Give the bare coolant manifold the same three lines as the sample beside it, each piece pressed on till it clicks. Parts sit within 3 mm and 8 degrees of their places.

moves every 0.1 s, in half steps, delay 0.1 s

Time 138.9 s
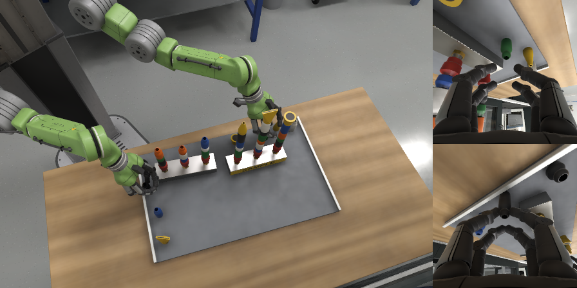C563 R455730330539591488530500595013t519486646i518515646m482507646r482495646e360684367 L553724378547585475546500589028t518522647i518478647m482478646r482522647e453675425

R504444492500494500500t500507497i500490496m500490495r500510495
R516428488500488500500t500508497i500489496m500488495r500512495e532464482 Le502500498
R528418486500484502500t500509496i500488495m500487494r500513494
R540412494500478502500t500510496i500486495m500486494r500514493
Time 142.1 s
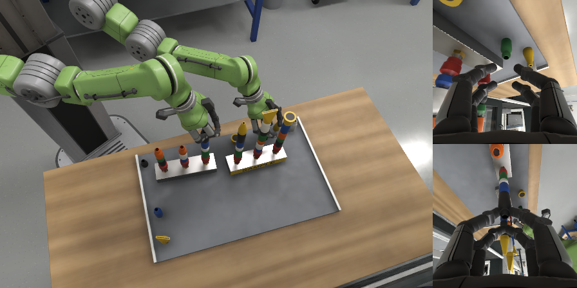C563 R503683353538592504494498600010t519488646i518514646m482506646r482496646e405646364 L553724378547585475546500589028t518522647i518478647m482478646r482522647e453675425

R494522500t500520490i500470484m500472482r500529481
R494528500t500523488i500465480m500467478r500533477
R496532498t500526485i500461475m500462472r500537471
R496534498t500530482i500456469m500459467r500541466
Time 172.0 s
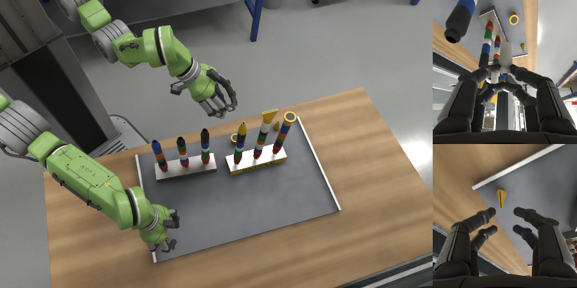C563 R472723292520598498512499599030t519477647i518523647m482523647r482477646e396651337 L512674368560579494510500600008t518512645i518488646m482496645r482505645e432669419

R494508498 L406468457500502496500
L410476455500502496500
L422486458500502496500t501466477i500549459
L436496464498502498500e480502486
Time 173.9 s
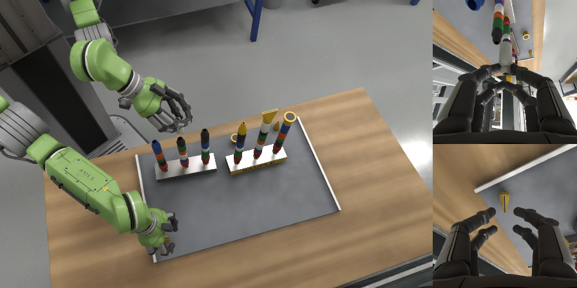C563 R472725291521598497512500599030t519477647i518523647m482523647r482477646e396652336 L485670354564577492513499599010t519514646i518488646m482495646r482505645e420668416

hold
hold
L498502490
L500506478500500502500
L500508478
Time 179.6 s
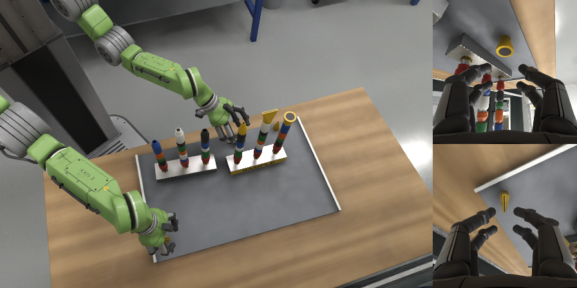C563 R472725291521598497512500599030t519477647i518523647m482523647r482477646e396652336 L526725375562576481529501596045t518531646i518469646m482469647r482531647e425688432

hold
hold
L498498500
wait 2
L498510500502502500500
L498520498
L498528500
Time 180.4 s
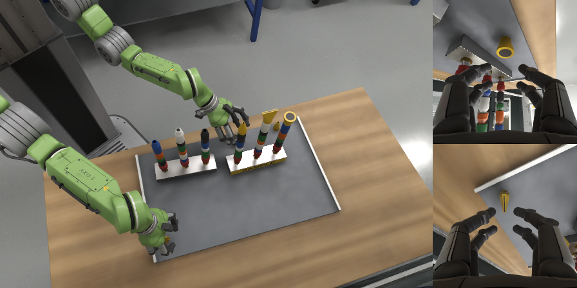C563 R472725291521598497512500599030t519477647i518523647m482523647r482477646e396652336 L526726375562576481529500596045t518531646i518469646m482469647r482531647e425688432

L498532500t500497500i500502500m500503500r500497500
L498526500500500500500t500495500i500504500m500505500r500495500
L498516500i500504500m500506500r500495500
L498506500t500495500i500504500m500506500r500495500
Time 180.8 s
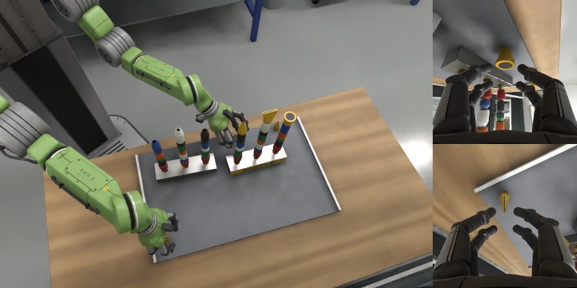C563 R472725291521598497512500599030t519477647i518523647m482523647r482477646e396652336 L526733375561577481530500595040t518527646i518471646m482472647r482528647e425689432

Lt500495500i500504500m500506500r500495500
Lt500495500i500504500m500506500r500495500
L498498502t500495500i500504500m500506500r500495500
Lt500501500i500499500m500506500r500495500
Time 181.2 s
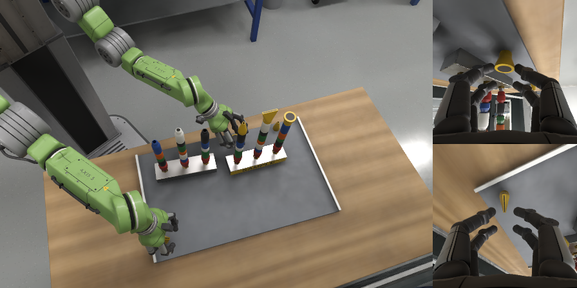C563 R472725291521598497512500599030t519477647i518523647m482523647r482477646e396652336 L526734375561577481530500595032t518523647i518475646m482478647r482523647e425689432

Lm500506500r500495500
Lm500506500r500495500
Lm500506500r500495500
Lm500506500r500495500
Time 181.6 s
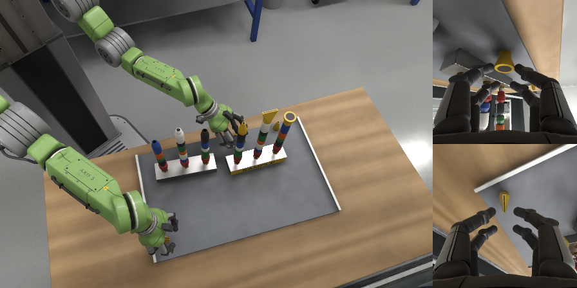C563 R472725291521598497512500599030t519477647i518523647m482523647r482477646e396652336 L526734375561577481530500595033t518524647i518474646m482486647r482516647e425689432

Lm500506500r500495500
Lm500506500r500495500
Lm500506499r500495500
Lr500495500
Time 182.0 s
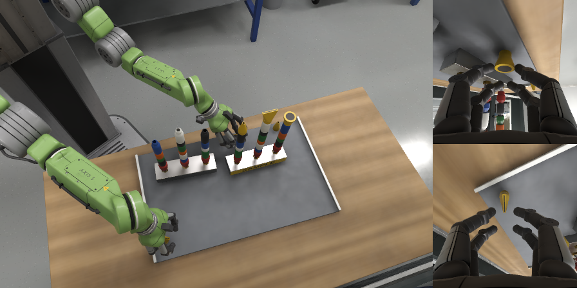C563 R472725291521598497512500599030t519477647i518523647m482523647r482477646e396652336 L526734375561577481530500595034t518524647i518474646m482493647r482511647e425689432

Lm500502500r500495500
Lt500491497i500513497m500513494r500487494
Lt500475490i500535485m500533478r500468479
Lt500497499i500504499m500506497r500494497
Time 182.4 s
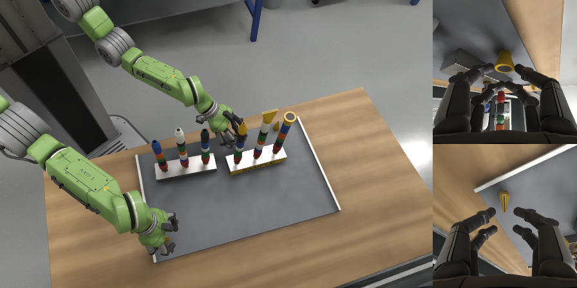C563 R472725291521598497512500599030t519477647i518523647m482523647r482477646e396652336 L526734375561577481530500595029t518521646i518476646m482495647r482507647e425689432

Lt500483493i500525490m500526484r500473485
Lt501469484i500543475m500542466r500457467
Lt501462477i500552464m500548453r500451454
L498496500
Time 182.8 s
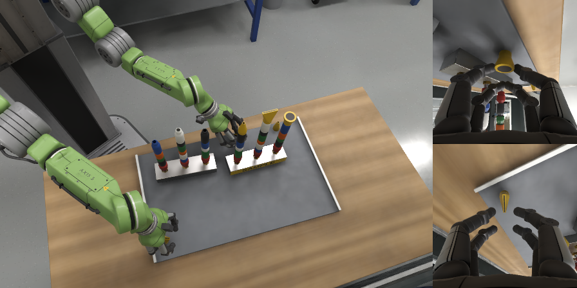C563 R472725291521598497512500599030t519477647i518523647m482523647r482477646e396652336 L526734375561577481530500595026t519520646i518478646m482496646r482505646e425689432

L498488500m500548453
L496476500t499463478r500452455
L494454500
L490434498
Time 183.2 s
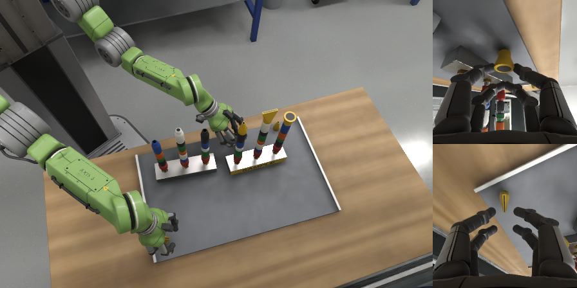C563 R472725291521598497512500599030t519477647i518523647m482523647r482477646e396652336 L526731375561577481530500595026t519519645i518477645m482496646r482505646e425689432

L480414496500502500500
L468402492
L458398488500504500500
L450402486500506500500
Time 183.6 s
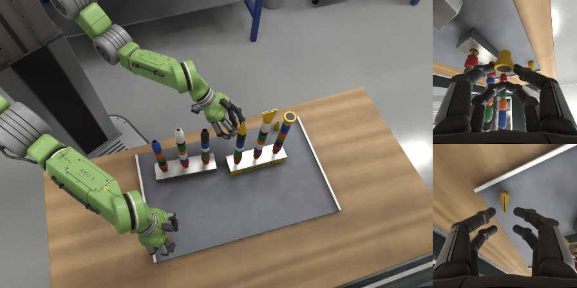C563 R472725291521598497512500599030t519477647i518523647m482523647r482477646e396652336 L522714374561576480531500595026t518519645i518477645m482496646r482505646e424686432

L444406484500508500500
L438410482502510500500
L432414480502512502500
L428418476500516502500
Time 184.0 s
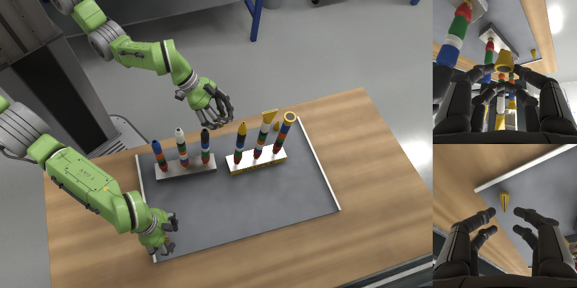C563 R472725291521598497512500599030t519477647i518523647m482523647r482477646e396652336 L509692370560576476537499593026t518519645i518477645m482496646r482505646e421680432

L424426472500518504500
L418434471502520504500e496480488
L414442465502524502500
L412452459502524502500
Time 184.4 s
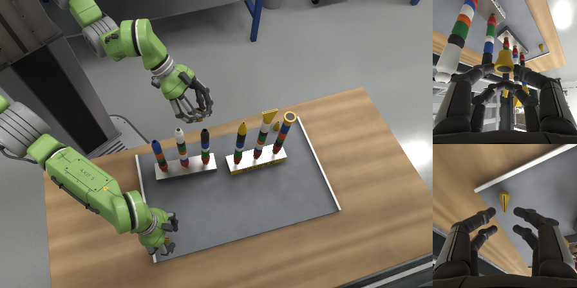C563 R472725291521598497512500599030t519477647i518523647m482523647r482477646e396652336 L493677364556577469549499587026t518519645i518477645m482496646r482505646e419676430

L414466455502522504500
L422480452500518502500
L436494452
L450502456498504500500
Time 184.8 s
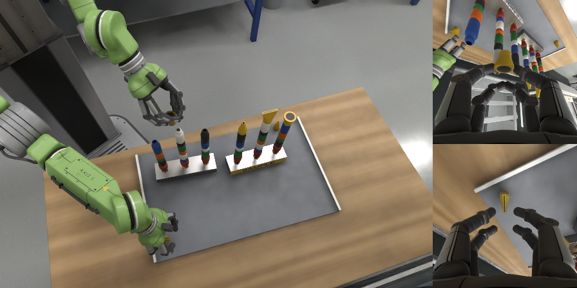C563 R472725291521598497512500599030t519477647i518523647m482523647r482477646e396652336 L477670355551578462561499580026t518519645i518477645m482496646r482505646e417674429

L468506468498500500500
L484506484498498500500
L494502494
hold
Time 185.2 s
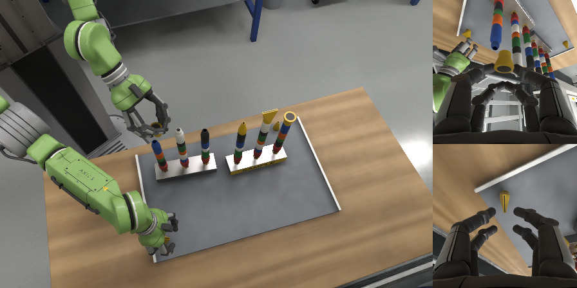C563 R472725291521598497512500599030t519477647i518523647m482523647r482477646e396652336 L470672348551577461561500579026t518519645i518477645m482496646r482505646e415674427

hold
hold
hold
L492504492498500500500
L488510484496500502500
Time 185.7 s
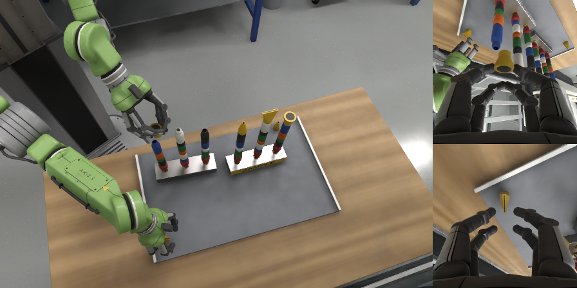C563 R472725291521598497512500599030t519477647i518523647m482523647r482477646e396652336 L469672347551577461561501579026t518519645i518477645m482496646r482505646e415674426

L486512484
L490512490498500502500
L494512496
L498512500
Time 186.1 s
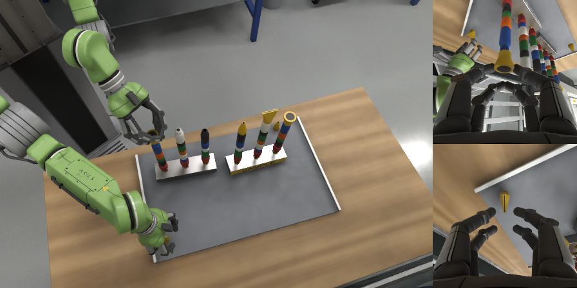C563 R472725291521598497512500599030t519477647i518523647m482523647r482477646e396652336 L468675345549577460561503579026t518519645i518477645m482496646r482505646e415675426

L498514502
L500518502
L500522502
L500522502t501464479i501552464
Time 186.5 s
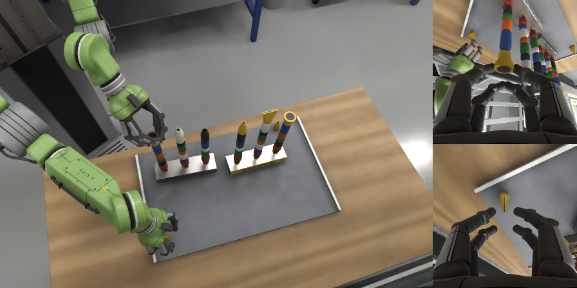C563 R472725291521598497512500599030t519477647i518523647m482523647r482477646e396652336 L468677345549577459561503579026t518519645i518477645m482496646r482505646e414676428

L502524500
L504526500
L504520500
hold
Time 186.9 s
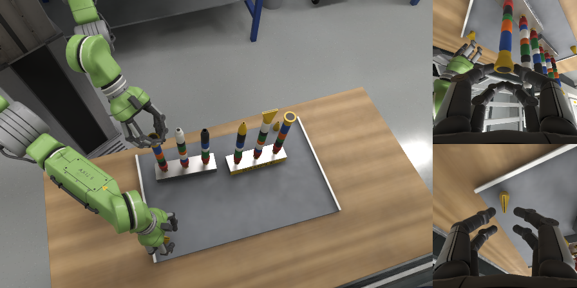C563 R472725291521598497512500599030t519477647i518523647m482523647r482477646e396652336 L468678344549576459561504579026t518519645i518477645m482496646r482505646e414676428

hold
L498508502
L496498504
L498498502
Lt500463478i500551465
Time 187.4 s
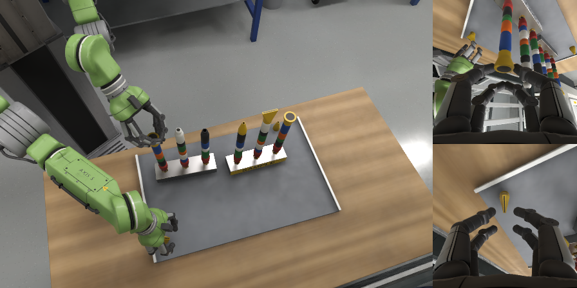C563 R472725291521598497512500599030t519477647i518523647m482523647r482477646e396652336 L468678345549577459561503579026t519519645i518477645m482496646r482505646e414676428

hold
hold
hold
hold
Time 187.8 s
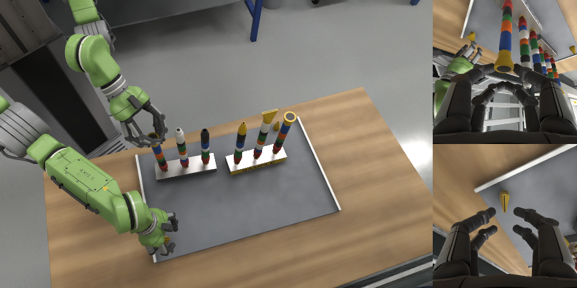C563 R472725291521598497512500599030t519477647i518523647m482523647r482477646e396652336 L468678345549577459561503579026t519519645i518477645m482496646r482505646e414676428

hold
hold
R496510502 L500500502
R496524502500502502500 Lt500471485i500542477m500540468r500460469
R496534502 Lt500490496i500516495m500516492r500484492
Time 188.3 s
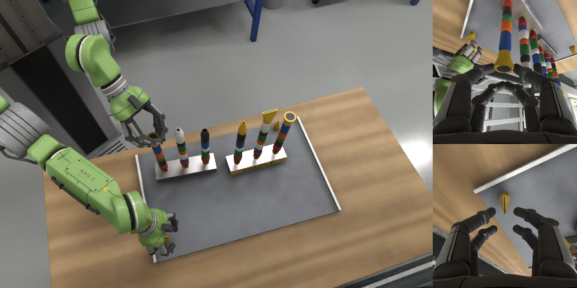C563 R472728291520598497512500599030t519477647i518523647m482523647r482477646e396652336 L468678345549577459561503579026t519519645i518477645m482496646r482505646e414676428

R498536502t500504500i500497500m500497500r500502500e508488492 L500500500t500501500i500500501m500500501r500500501
R498532502t500506500i500495500m500495500r500504500 Lt500501500i500499500m500499500r500501500
R498518502t500506500m500495500r500504500 Lt500501500i500499500m500499499r500501499
R498508502t500506500i500495500m500495500r500504500 Lt500501500i500499500m500499499r500501499
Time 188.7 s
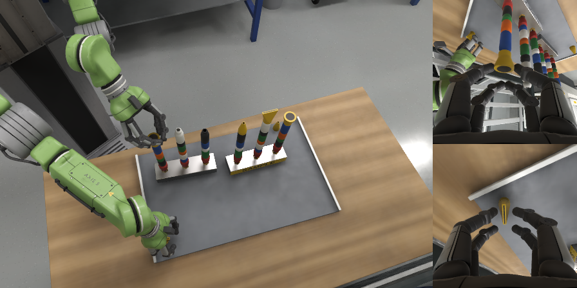C563 R472735291520598497512500599021t519483647i518519647m482519647r482480646e398651335 L468678345549577459561503579031t519522645i518474646m482494647r482508647e414676428

Rt500506500i500495500m500495500r500504500 Lt500506500i500495500m500494499r500506499
Rt500506500i500495500m500495500r500504500 L498498502t500514501i500488500m500483500r500518500
Rt500506500i500495500m500495500r500504500 Lm500477500r500522500
Rt500500499i500499500m500495500r500504500 Lt500507501i500494500
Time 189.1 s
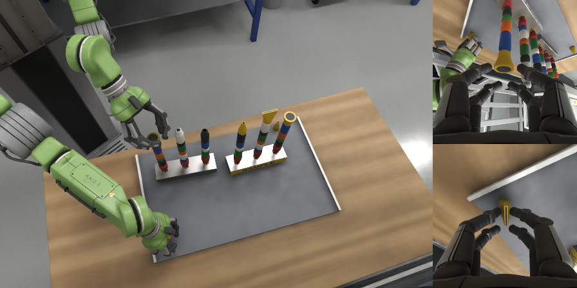C563 R472735291520598497512500599012t519488647i518516647m482514647r482484646e398650335 L468678345549577459561503579047t519531646i518467646m482484646r482518646e414676428

Ri500500499m500495500r500504500 Lt500500501i500500501m500489500r500509500
Ri500500499m500495500r500504500 Lt500497500i500503500
Rm500495500r500505500 Lt500496500i500504500
Rm500495500r500505500 Li500504500
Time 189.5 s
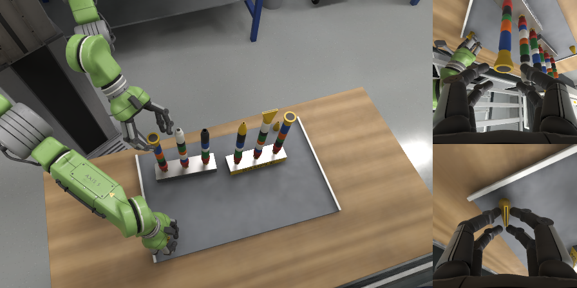C563 R472735291520598497512500599013t519487646i518516647m482508647r482489646e398651335 L468678345549577459561503579051t519533647i518465647m482470646r482530646e414676428

Rr500505500
Rr500505500
Rt500507497i500489496m500488494r500511495
R496496502t500522489i500468483m500468479r500531480
R496490502t499534478i500453466m500454459r500544461 L498494502
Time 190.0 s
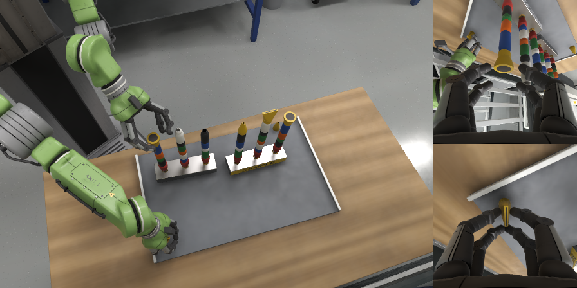C563 R472735291520598497512500599010t519488646i518514646m482505647r482494646e398651335 L468678345549577459561503579046t519531646i518469647m482470646r482530646e414676428

R496478504t499536474i500452461m500452453r500546456 L500488502
R498458506t500536474i500452461r500546457 L508472506500498500500
R500440512500498500500 L522456512500494500500t500497500i500503500m500502500r500498500e516488474
R504422524500494500500e492500516 L546452520500488498500t500495500i500505500m500505500r500496500e524486472
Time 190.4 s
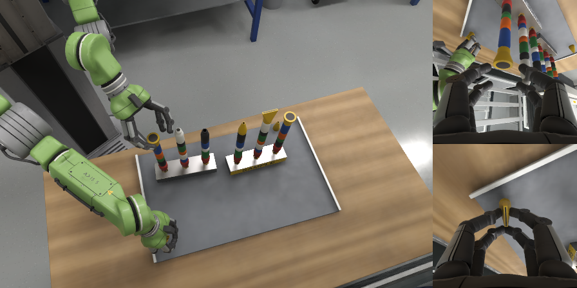C563 R472729291520598497512500599006t518490645i518513645m482504646r482495645e396651336 L470674345550577460560503580046t519531646i518469647m482470646r482530646e416674425

R508414538500492500500e498506510 L570460530500484498500i500505500e528480480
R512414550500490500500e502502510 L586474539500482498500t500495500i500505500m500505500r500496500e534484486
R516414558500488500500 L594486543500482498500t500499500i500502500m500501500r500499500
R516418566500486500500 L596500545500482498500t500492498i500512497m500512497r500488497
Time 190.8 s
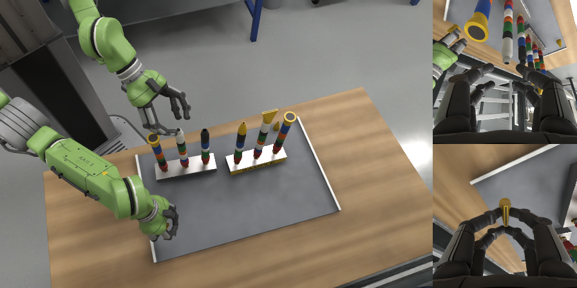C563 R475711300521598498506501600006t519490645i518513645m482504646r482495645e395652342 L486667352555576466550503586034t519525646i518474647m482475646r482526646e423671422

R516418568502486500500 L596508545500482500500t500499500i500502500m500502500r500499500
R516422568502486502500 L594518545500484500500t500495499i500507498m500507499r500494499
R516424570502486502500 L592526545502484500500t500503501i500496501m500496502r500503502
R516424572500486502500 L590534547502486500500
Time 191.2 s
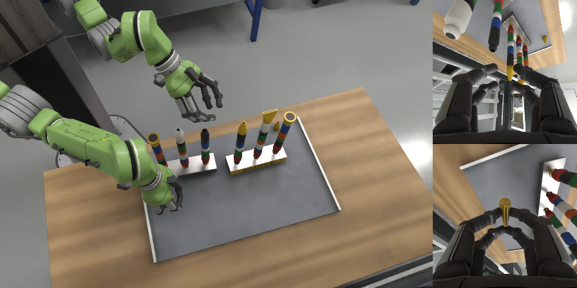C563 R478696312522598500497501600006t519490645i518513645m482504646r482495645e397649347 L505669360557577472541503591025t519521646i518480646m482480646r482521645e429670422

R516424572500486500500 L586540545502488498500m500496501
R516424574502488500500 L584546545502488498500
R514426572502490502500 L580552544500488500500
R514428570500490502500 L578558542500490500500
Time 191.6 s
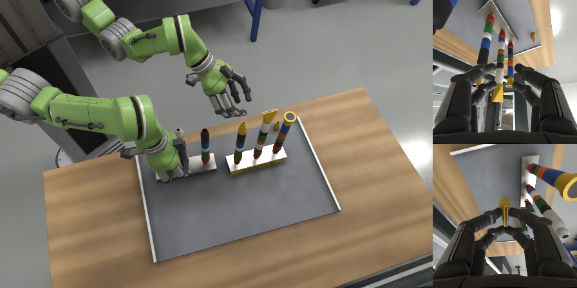C563 R482680327522598502487501599006t519490645i518513645m482504646r482495645e400642353 L524678370559578479532501595031t519524646i518477646m482477647r482523647e436671423

R512434566500492502500 L576562540502492500500
R508444556500494502500 L572568540502490498500
R506456544 L568572536502490498500
R502474530502498500500 L562578534500492498500
